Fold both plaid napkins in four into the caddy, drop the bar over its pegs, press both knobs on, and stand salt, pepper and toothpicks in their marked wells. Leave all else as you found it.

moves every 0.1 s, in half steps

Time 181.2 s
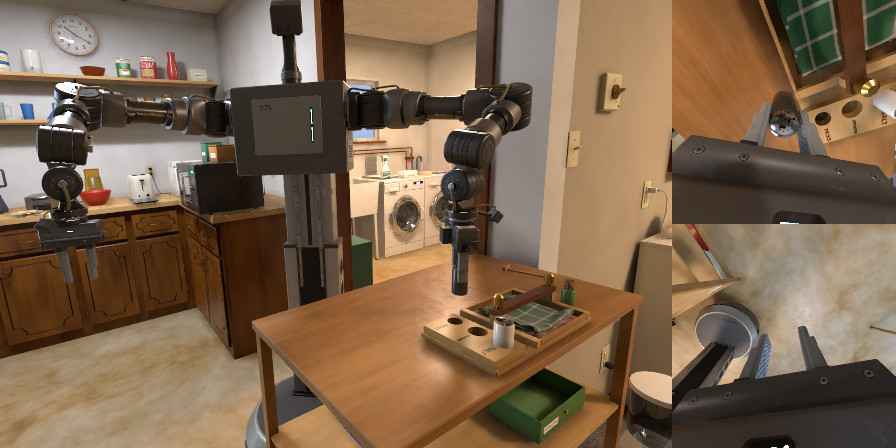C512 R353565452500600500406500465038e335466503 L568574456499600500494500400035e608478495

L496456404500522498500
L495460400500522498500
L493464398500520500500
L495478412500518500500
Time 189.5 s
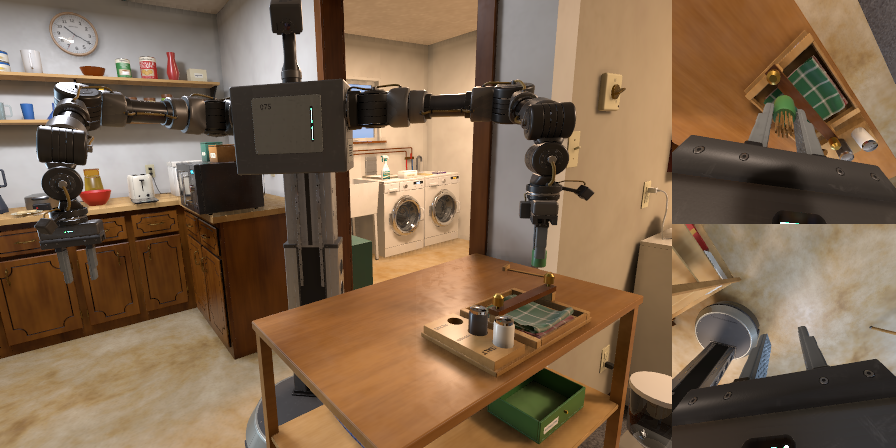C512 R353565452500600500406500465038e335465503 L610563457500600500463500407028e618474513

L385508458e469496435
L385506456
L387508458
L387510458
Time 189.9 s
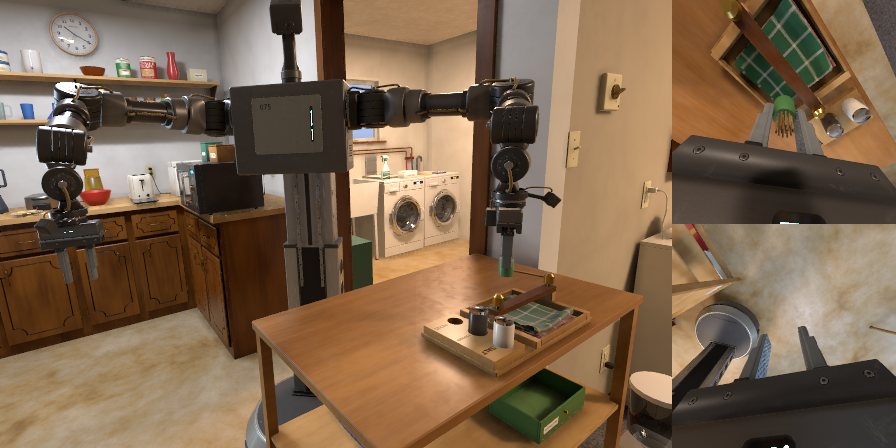C512 R353565452500600500406500465038e335465503 L587565448500600500463500407028e611474499

L389514459
L391522459
R500500500 L401540462
L416562469e440532442
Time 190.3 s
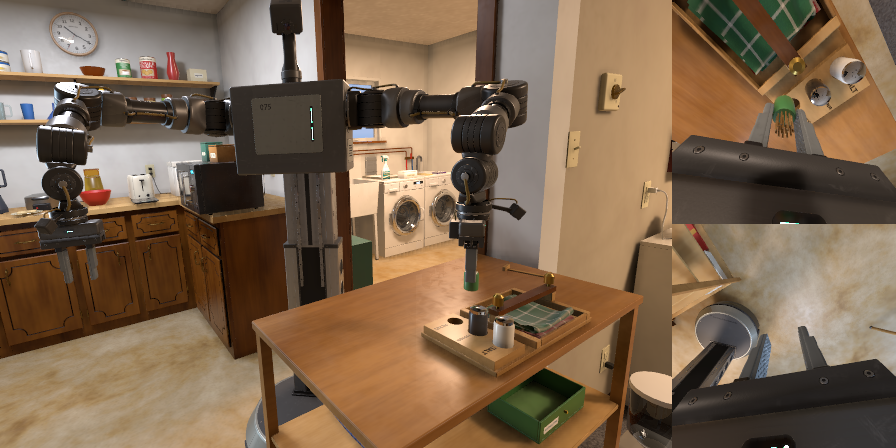C512 R353565452500600500406500465038e335465503 L566570440500600500463500407028e599478484

L450572483e453534459
L481570494
L500546500
hold
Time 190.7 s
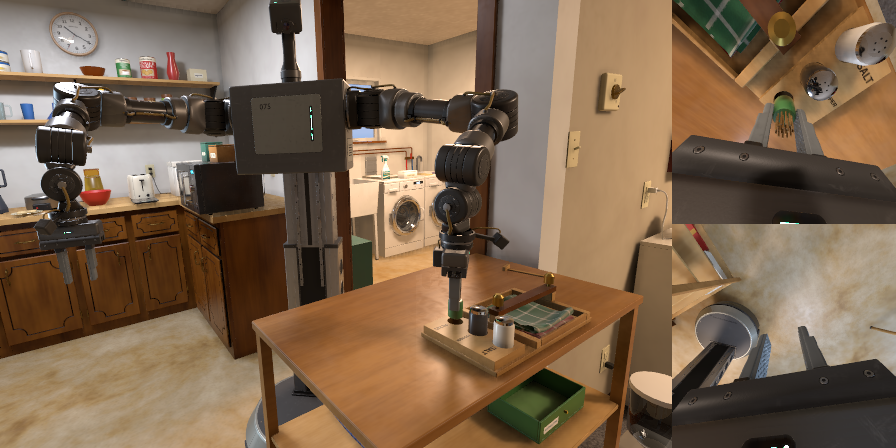C512 R353565452500600500406500465038e335465503 L559582437500600501463501407028e592484478

hold
hold
hold
L500502502
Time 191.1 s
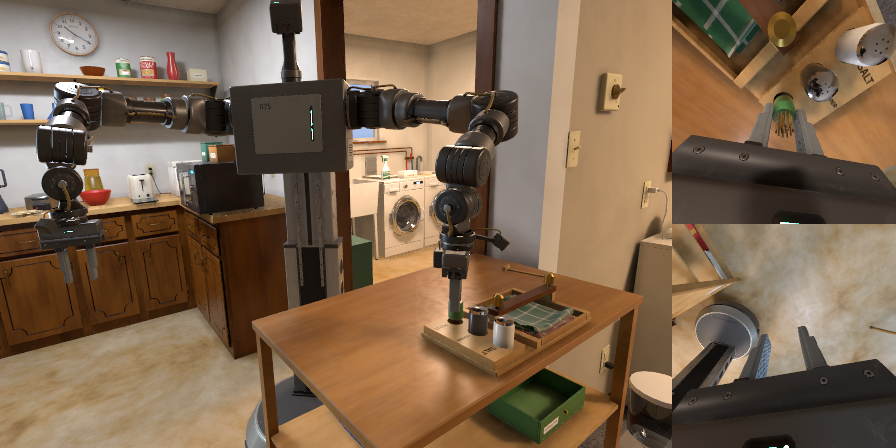C512 R353565452500600500406500465038e335465503 L559583437500600500463500407028e592484479

L500506502
L500514502
L500522502
L500528500
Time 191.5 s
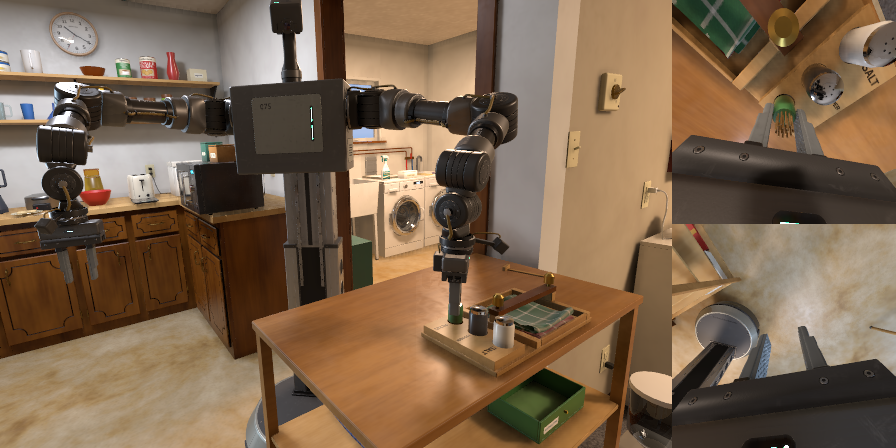C512 R353565452500600500406500465038e335465503 L559585437500600500463500407028e592485478

L500526500
L500516500
L500506500
hold
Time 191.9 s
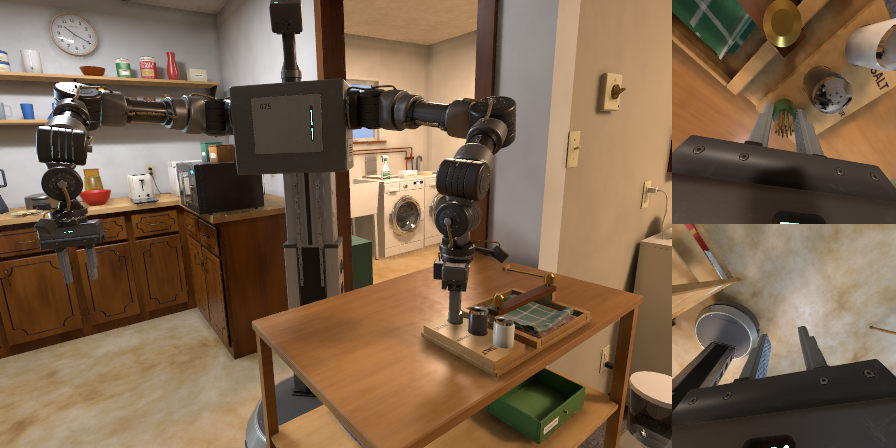C512 R353565452500600500406500465038e335465503 L559589437500600500463500407028e591488478

hold
L500500500500500500513
L500500500
hold
hold
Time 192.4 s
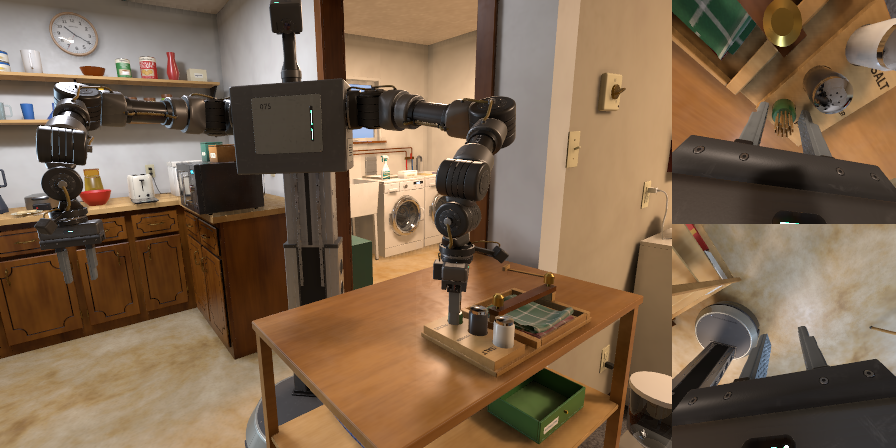C512 R353565452500600500406500465038e335465503 L559589437500600500463500407041e591488478

L500494500
L500472500
L500448500
L499428506
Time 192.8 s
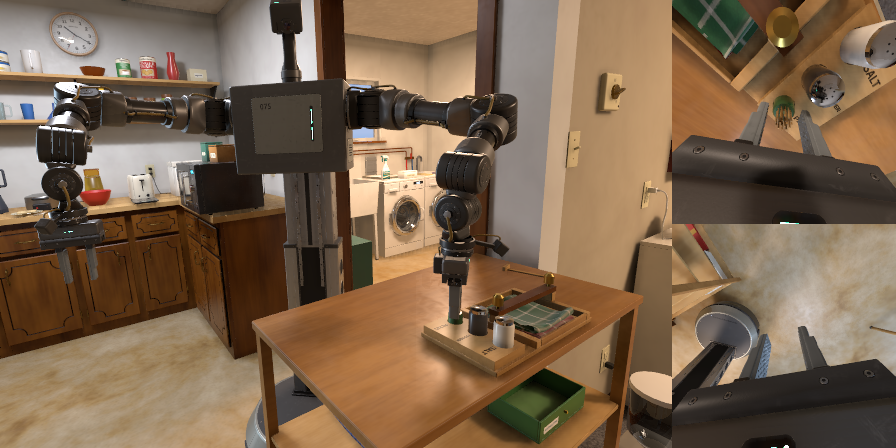C512 R353565452500600500406500465038e335465503 L559584437500600500463500407041e592485479

L500422516
L498428540
L497442569
L496456591e543476542
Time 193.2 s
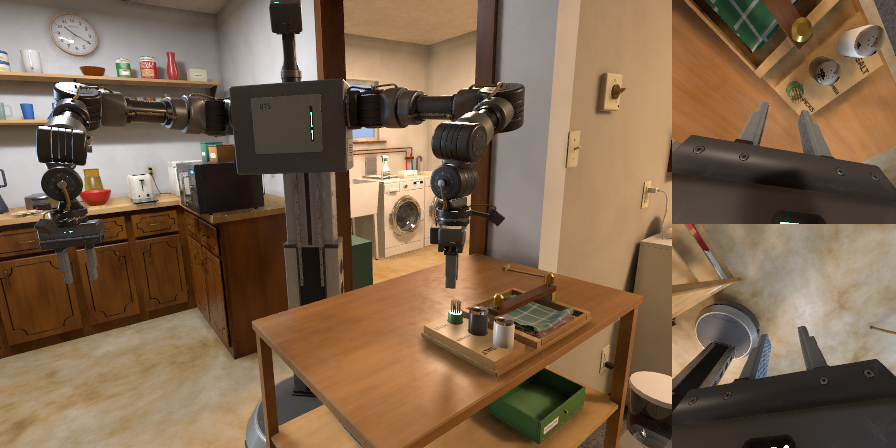C512 R353565452500600500406500465038e335465503 L559571442500600500463500407041e599478484

L496466599e541468542
L495470603e536470540
L495472601e532472537
L494474593e525478532
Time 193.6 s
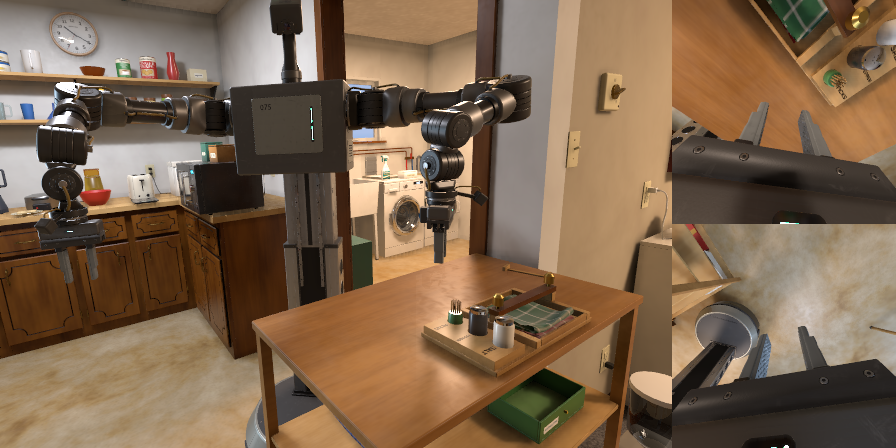C512 R353565452500600500406500465038e335465503 L557563464500600499463499407041e606473492

Re500496500 L496480577e519484526
L499488546
hold
hold
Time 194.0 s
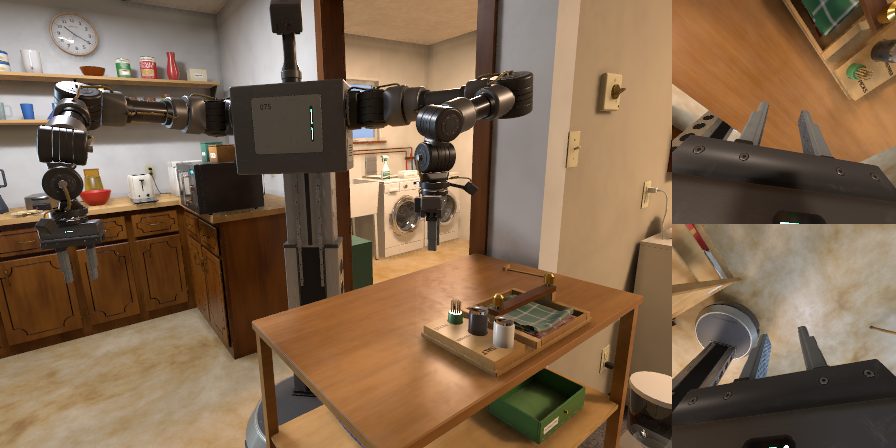C512 R353565452500600500406500465038e336465503 L557560475500600500463500407041e609471496

hold
hold
hold
hold
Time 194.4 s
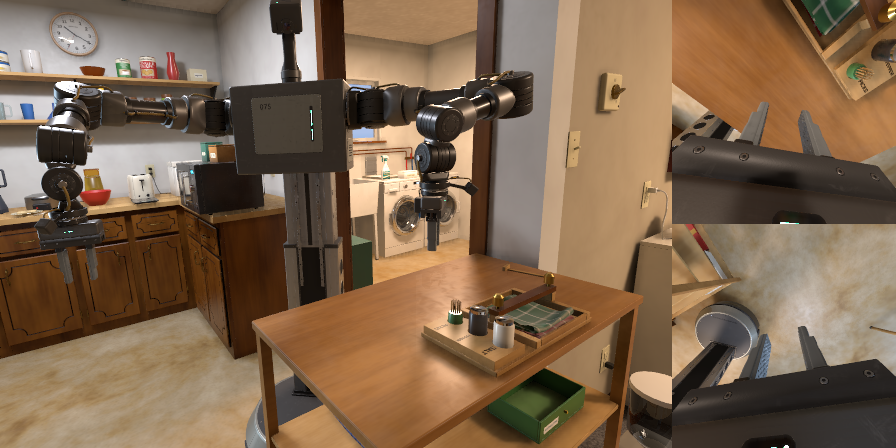C512 R353565452500600500406500465038e336465503 L557561475500600500463500407041e609471496

hold
hold
hold
hold
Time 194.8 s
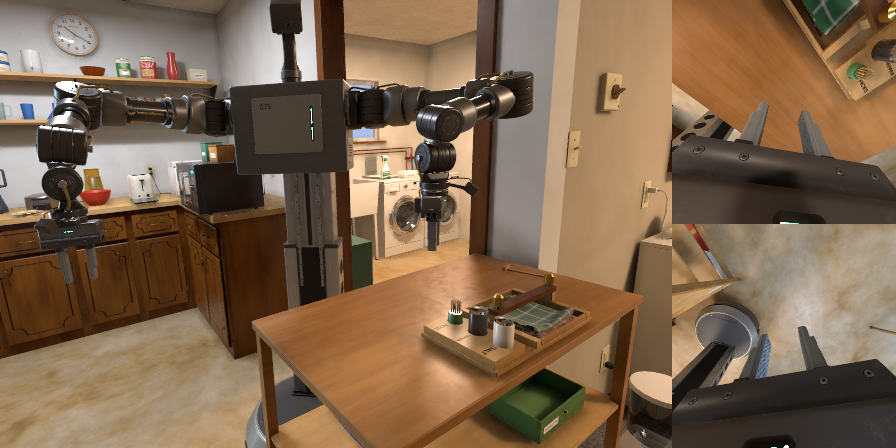C512 R353565452500600500406500465038e336465503 L557561475500600500463500407041e609471496

hold
hold
hold
hold
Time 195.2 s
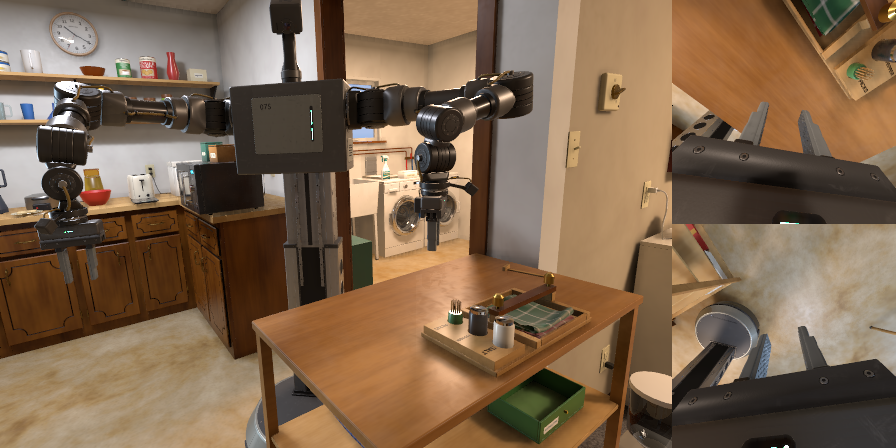C512 R353565452500600500406500465038e336465503 L557561475500600500463500407041e609471496

done
